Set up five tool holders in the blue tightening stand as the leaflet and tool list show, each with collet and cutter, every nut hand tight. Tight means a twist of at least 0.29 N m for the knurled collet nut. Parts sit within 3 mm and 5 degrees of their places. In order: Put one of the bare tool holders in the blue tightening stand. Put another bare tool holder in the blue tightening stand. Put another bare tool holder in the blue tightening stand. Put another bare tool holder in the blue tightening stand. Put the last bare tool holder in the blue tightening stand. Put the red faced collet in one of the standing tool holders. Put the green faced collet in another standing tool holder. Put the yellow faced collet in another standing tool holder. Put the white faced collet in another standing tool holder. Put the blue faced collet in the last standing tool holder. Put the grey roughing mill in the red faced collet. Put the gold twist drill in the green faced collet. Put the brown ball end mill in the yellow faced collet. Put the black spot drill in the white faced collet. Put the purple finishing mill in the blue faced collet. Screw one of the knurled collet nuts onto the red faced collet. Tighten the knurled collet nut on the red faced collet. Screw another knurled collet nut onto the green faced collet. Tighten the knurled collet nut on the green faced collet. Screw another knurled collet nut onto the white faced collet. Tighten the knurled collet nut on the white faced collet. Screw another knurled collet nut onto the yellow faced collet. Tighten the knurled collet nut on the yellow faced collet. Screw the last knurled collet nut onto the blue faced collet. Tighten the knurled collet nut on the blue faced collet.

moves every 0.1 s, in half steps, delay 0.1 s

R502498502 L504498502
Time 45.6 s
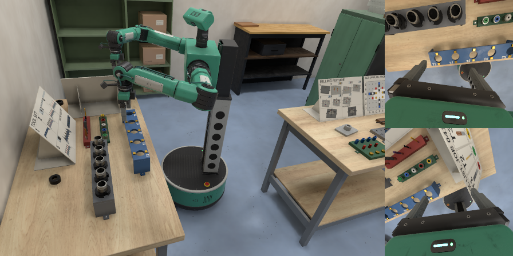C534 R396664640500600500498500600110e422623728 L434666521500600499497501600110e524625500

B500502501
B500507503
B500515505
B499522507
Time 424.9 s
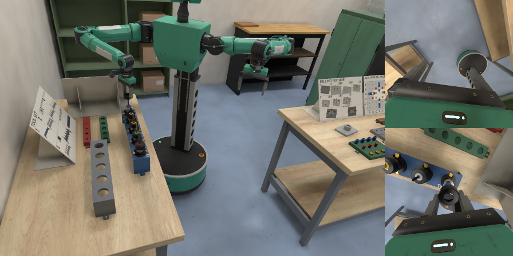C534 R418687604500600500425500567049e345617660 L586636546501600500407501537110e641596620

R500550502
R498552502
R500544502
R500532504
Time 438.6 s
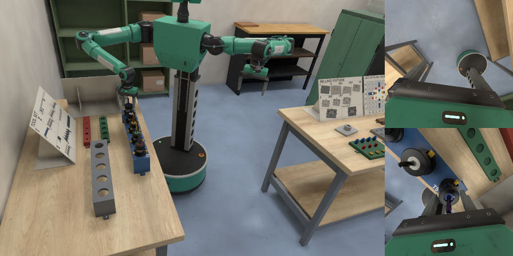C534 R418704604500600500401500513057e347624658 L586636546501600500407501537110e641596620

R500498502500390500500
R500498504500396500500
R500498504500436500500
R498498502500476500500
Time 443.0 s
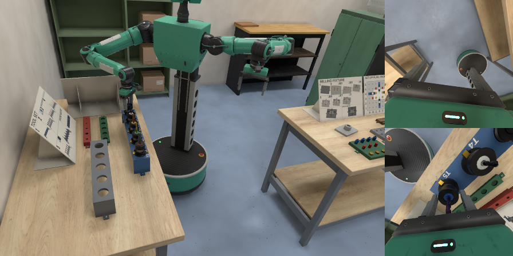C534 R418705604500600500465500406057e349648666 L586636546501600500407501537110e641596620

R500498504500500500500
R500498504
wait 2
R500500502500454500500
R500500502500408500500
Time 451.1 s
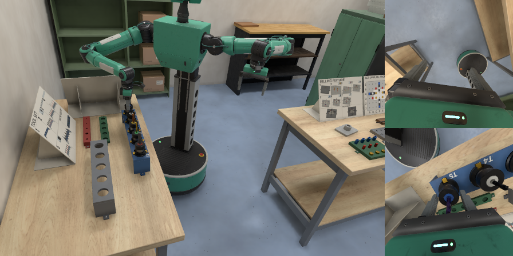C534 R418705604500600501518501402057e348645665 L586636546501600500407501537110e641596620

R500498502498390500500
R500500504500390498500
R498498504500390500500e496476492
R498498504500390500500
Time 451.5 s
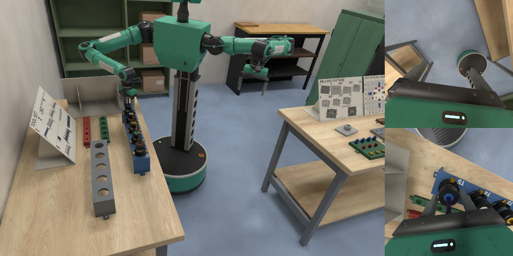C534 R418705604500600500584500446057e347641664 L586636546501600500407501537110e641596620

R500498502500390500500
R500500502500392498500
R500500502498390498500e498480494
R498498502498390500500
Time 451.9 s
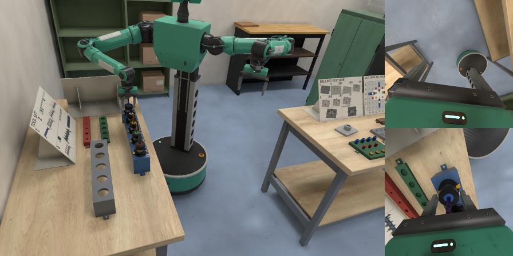C534 R418705604500600501597500525057e347637662 L586636546501600500407501537110e641596620

R498498504500390500500
R500498504500390500500
R500498502500392498500e500482492
R500498502500390498500
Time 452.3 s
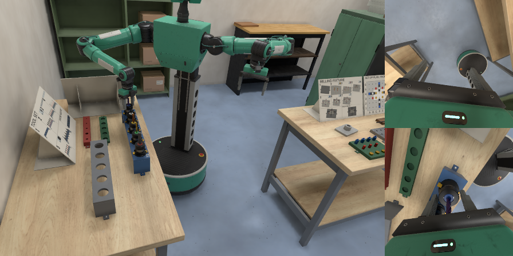C534 R418705604500600500548500588057e347633661 L586636546501600500407501537110e641596620

R498498502498390500500
R498500504498390500500e500478492
R500498502500390500500
R500498502500390500500
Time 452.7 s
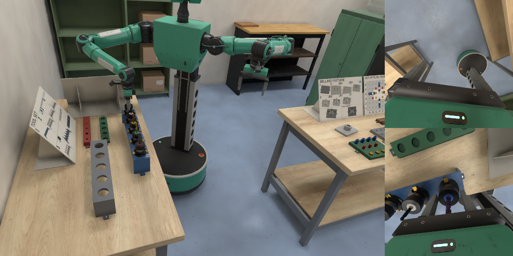C534 R418705604500600500469500595057e347628659 L586636546501600500407501537110e641596620

R500500502500390500500
R498498504500390500500
R498498504500390500500
R498500504500390498500e502478492
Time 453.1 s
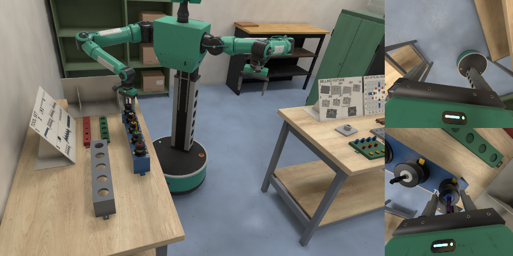C534 R418705604500600500409500542057e347625658 L586636546501600500407501537110e641596620

R500498502500390498500
R500498502498390500500
R500500502498398500500
R500498502500436500500
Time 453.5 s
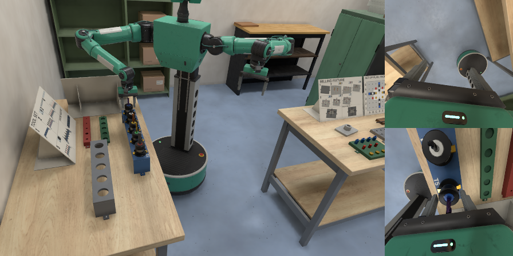C534 R418705604500600500407500462057e347621657 L586636546501600500407501537110e641596620

hold
hold
R498500504500500500500
hold
hold
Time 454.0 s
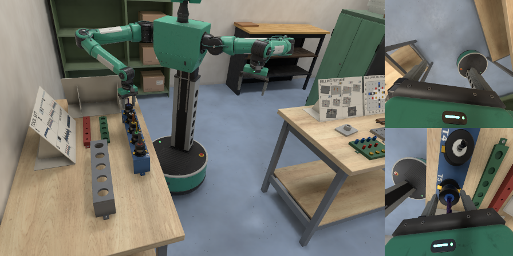C534 R418705604500600500422500437057e347620656 L586636546501600500407501537110e641596620

R500498502500500500460
R500498502500500500460
R498498502500500500460
R500498504498500500490
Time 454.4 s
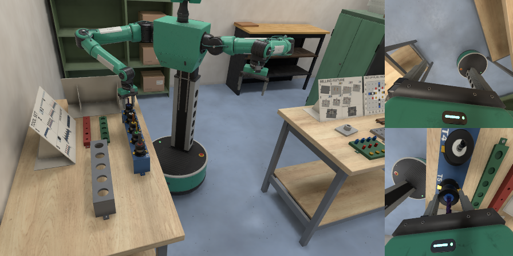C534 R418705604500600501422500437049e347620656 L586636546501600500407501537110e641596620

R500498504498508500490
R500498502500546500490
R500498502500586500500
R500498502500606500500e500512502
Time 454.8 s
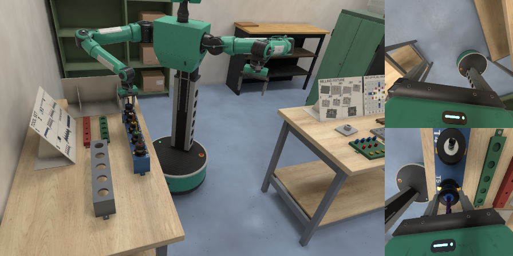C534 R418705604500600500410500457049e347621657 L586636546501600500407501537110e641596620

R500498502500610500500
R500498502500610500500
R498498502500612500500
R498498502500610500500e500514504
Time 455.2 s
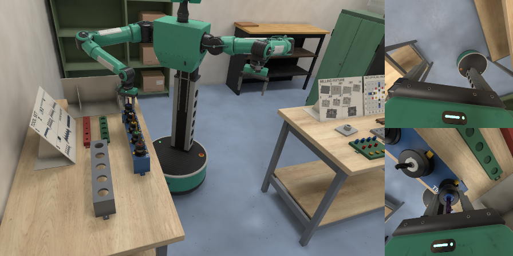C534 R418705604500600500407500536049e347624658 L586636546501600500407501537110e641596620

R498498502502610500500
R498498502502610500500
R498498502500610500500
R498498502500610502500e502512500
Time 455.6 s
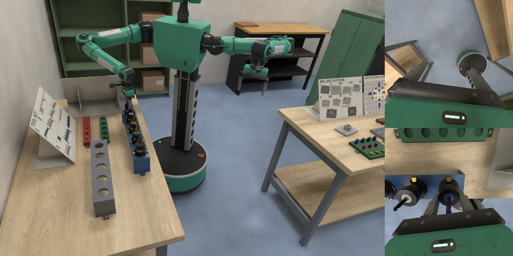C534 R418705604500600500463500593049e347628659 L586636546501600500407501537110e641596620

R498498502502610500500
R498498502502610500500
R498498504500610500500
R498498504500610500500
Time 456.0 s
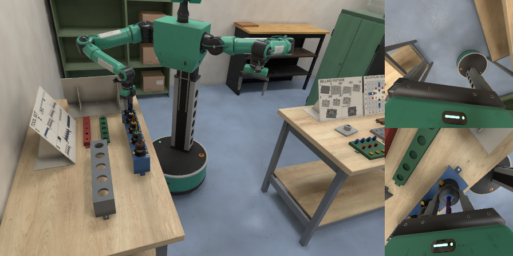C534 R418705604500600500542500591049e347632661 L586636546501600500407501537110e641596620

R498498504502610500500e502514502
R498498504502610500500
R498498504502610500500
R498498504500612500500
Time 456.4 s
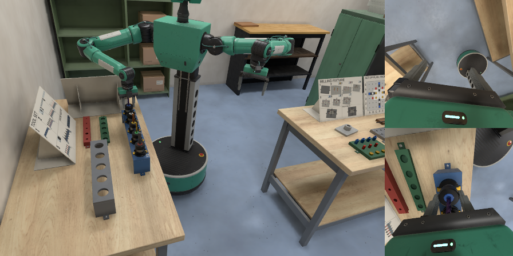C534 R418705604500600500595500531049e347635662 L586636546501600500407501537110e641596620

R498498504500610500500e502516504
R498498504500610500500
R498498504500610500500
R498498504500610498500
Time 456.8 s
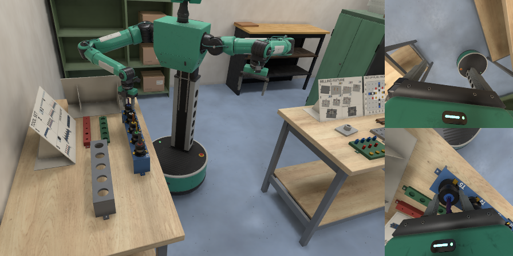C534 R418705604500600500588500452049e347640663 L586636546501600500407501537110e641596620

R498498502500612498500e504518506
R498500502502612500500
R498500502502606500500
R500500504500568500500
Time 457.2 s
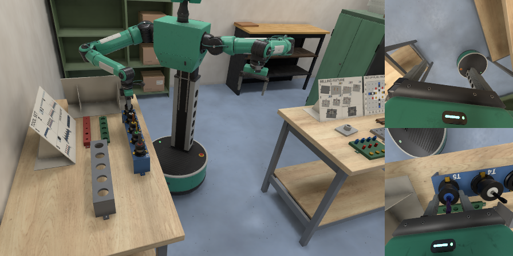C534 R418705604500600500526500404049e348644665 L586636546501600500407501537110e641596620

hold
hold
hold
R502500502500508500500
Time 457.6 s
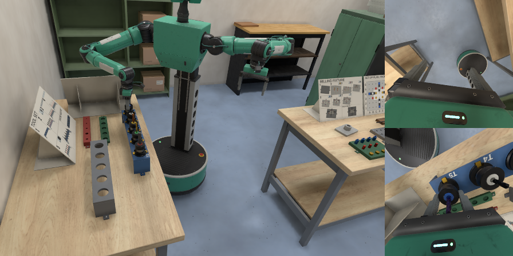C534 R418705604500600500506500400049e348646666 L586636546501600500407501537110e641596620

R502500502500514500500
R500500502500512498500
hold
R498500502500504500500
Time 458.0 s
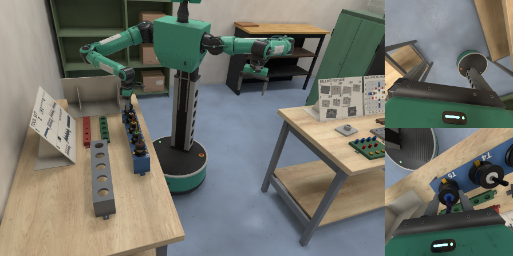C534 R418705604500600500500500400049e348647665 L586636546501600500407501537110e641596620

hold
hold
R500500502500504500511
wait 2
R498498504500500500500
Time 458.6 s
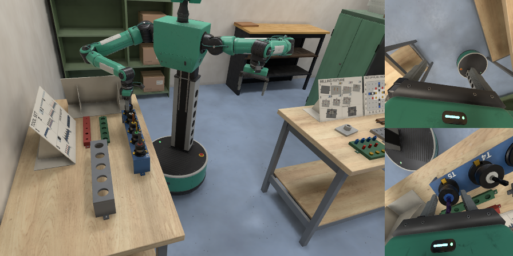C534 R418705604500600500499500400060e349647666 L586636546501600500407501537110e641596620

R498490504
R498474502
R500448502e495472490
R500418502
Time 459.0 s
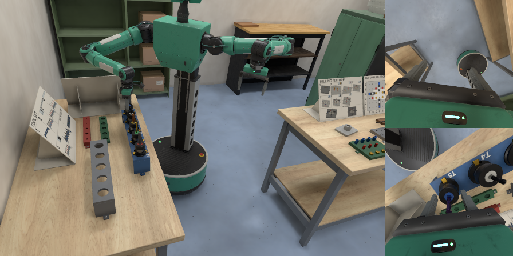C534 R418703604500600500499500400060e348646665 L586636546501600500407501537110e641596620

R504400504500492500500
R512398509500480500500
R531408516500468500500
R557428523500464500500
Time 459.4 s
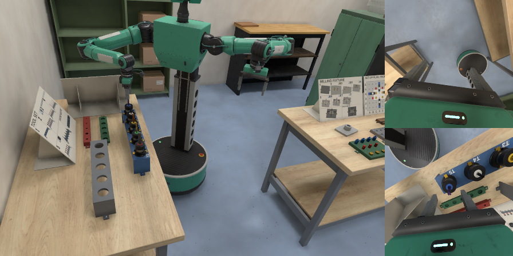C534 R419684604500600500506500400060e347637662 L586636546501600500407501537110e641596620

R579450530500462500500
R590466533500462500500
R592472535500462500500e548482426
R592476535500462500500e550458424
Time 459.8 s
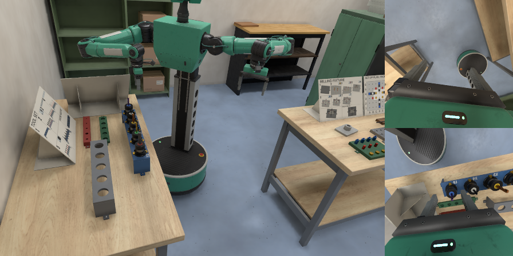C534 R435672610500600500533500406060e353633650 L586636546501600500407501537110e641596620

R578480532500468500500e545460436
R555484523500478498500e534478458
R531490516500488498500
hold
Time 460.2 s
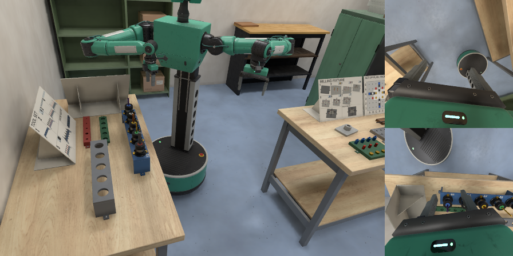C534 R452668615500600500554500416060e362626637 L586636546501600500407501537110e641596620

hold
R498500502500500500500
hold
hold
